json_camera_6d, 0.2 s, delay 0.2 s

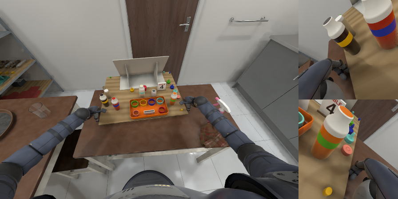R 284 58 842, 2 63 78, -1 -78 63, 53, tips 8 19 123, 18 92 125, 6 82 125, -10 41 63, -21 39 57. L -368 124 787, -2 64 77, 26 74 -62, 63, tips 14 -12 124, 25 -95 124, 6 -84 125, -10 -40 66, -21 -39 59. Base. Camera 701, 0 -64 -77
{"right": {"position": [0.284, 0.058, 0.842], "rotation": [-1.000, 0.021, 0.005, -0.013, -0.775, 0.632], "gripper": 0.053, "thumb": [0.008, 0.019, 0.123], "index": [0.018, 0.092, 0.125], "middle": [0.006, 0.082, 0.125], "ring": [-0.010, 0.041, 0.063], "little": [-0.021, 0.039, 0.057]}, "left": {"position": [-0.368, 0.124, 0.787], "rotation": [0.966, -0.187, 0.180, 0.259, 0.743, -0.617], "gripper": 0.063, "thumb": [0.014, -0.012, 0.124], "index": [0.025, -0.095, 0.124], "middle": [0.006, -0.084, 0.125], "ring": [-0.010, -0.040, 0.066], "little": [-0.021, -0.039, 0.059]}, "base": [0.000, 0.000, 0.000]}

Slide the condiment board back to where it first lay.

{"right": {"position": [0.270, 0.068, 0.836], "rotation": [-0.999, 0.028, -0.023, -0.036, -0.774, 0.632], "gripper": 0.057, "thumb": [0.015, 0.011, 0.124], "index": [0.024, 0.083, 0.125], "middle": [0.006, 0.083, 0.125], "ring": [-0.010, 0.041, 0.063], "little": [-0.021, 0.039, 0.057]}, "left": {"position": [-0.355, 0.131, 0.784], "rotation": [0.970, -0.188, 0.155, 0.244, 0.747, -0.619], "gripper": 0.049, "thumb": [0.015, -0.019, 0.124], "index": [0.024, -0.085, 0.126], "middle": [0.006, -0.080, 0.125], "ring": [-0.010, -0.040, 0.063], "little": [-0.020, -0.039, 0.056]}, "base": [0.000, 0.000, 0.000]}
